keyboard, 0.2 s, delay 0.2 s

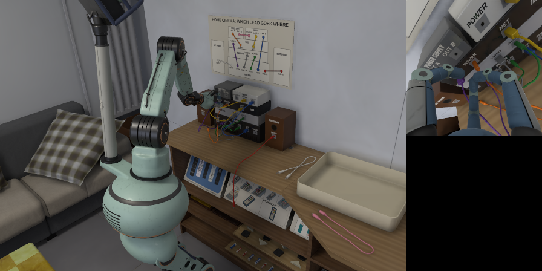R 40 716 1787, 67 44 59, -12 86 -49, 11, tips 0 -27 133, 7 3 135, -5 2 135. Base. Camera 923, -3 45 89, 100 7 0

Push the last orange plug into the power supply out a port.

> a8 r7 s5 k7 q8 l4 x2 thumb 0 5 0 index 10 6 0 middle -9 5 1
